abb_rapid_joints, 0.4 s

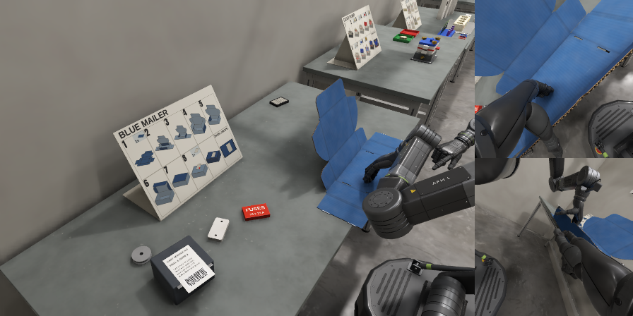R joints -48 40 11 130 96 -47 -80, 177 -188 761, 16 38 -91, 36 83 41, 0, tips 55 104 74, 27 144 97, 5 40 64, -10 38 59, -24 37 54. L joints 53 32 -78 131 34 -98 77, 308 56 810, -23 4 -97, -96 18 23, 96, tips -3 21 116, 21 -104 125, 4 -104 125, -13 -107 122, -28 -104 102. Torso joints 270. Base. Camera 197 1049 1550, 48 -64 -60, -79 -61 1
T_ROB_R: MoveAbsJ [-48.2,40.4,10.5,130.3,96.4,-47.3,-80.3], vmax, fine, tool0;
T_ROB_R: g_MoveTo 0.0;
T_ROB_R: Set_thumb [55.3,103.7,74.2];
T_ROB_R: Set_index [26.6,143.5,96.6];
T_ROB_R: Set_middle [5.1,39.8,63.9];
T_ROB_R: Set_ring [-10.0,37.7,58.8];
T_ROB_R: Set_little [-24.0,36.8,54.4];
T_ROB_L: MoveAbsJ [53.2,31.9,-78.3,131.1,33.7,-98.4,76.6], vmax, fine, tool0;
T_ROB_L: g_MoveTo 96.0;
T_ROB_L: Set_thumb [-2.6,20.9,116.1];
T_ROB_L: Set_index [21.1,-104.3,124.7];
T_ROB_L: Set_middle [3.8,-103.9,124.8];
T_ROB_L: Set_ring [-12.5,-106.8,121.8];
T_ROB_L: Set_little [-28.3,-104.4,102.2];
Set_torso [270.1];
Set_base [0.0,0.0,0.0];

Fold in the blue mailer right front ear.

T_ROB_R: MoveAbsJ [-47.0,42.1,14.0,128.8,98.8,-48.2,-78.5], vmax, fine, tool0;
T_ROB_R: Set_thumb [55.9,103.3,74.3];
T_ROB_R: Set_index [26.7,143.8,96.4];
T_ROB_R: Set_middle [5.1,39.8,63.8];
T_ROB_R: Set_ring [-10.0,37.8,58.9];
T_ROB_R: Set_little [-24.0,36.9,54.4];
T_ROB_L: MoveAbsJ [52.8,32.3,-78.2,130.1,34.9,-97.4,75.9], vmax, fine, tool0;
T_ROB_L: Set_thumb [-4.1,20.0,116.1];
T_ROB_L: Set_index [21.0,-105.7,124.4];
T_ROB_L: Set_middle [3.6,-106.2,124.9];
T_ROB_L: Set_ring [-12.5,-107.3,121.8];
T_ROB_L: Set_little [-28.2,-104.0,102.5];
